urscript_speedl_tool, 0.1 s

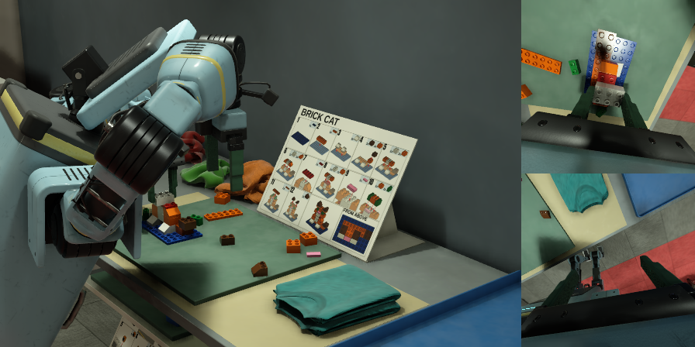R -70 473 1435, 0 100 0, 38 0 -92, 110. L -250 710 1996, 0 100 1, -84 1 -54, 47. Base. Camera 1613, 0 31 95, 100 1 0

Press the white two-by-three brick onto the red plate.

speedl(in_tool([0.000, 0.000, 0.000, 0.00, 0.00, 0.00]), a=5) # right
rq_move(0) # right
speedl(in_tool([0.000, -0.001, -0.008, 0.00, 0.00, 0.00]), a=5) # left
rq_move(170) # left
set_base([0.000, 0.000, 0.00])
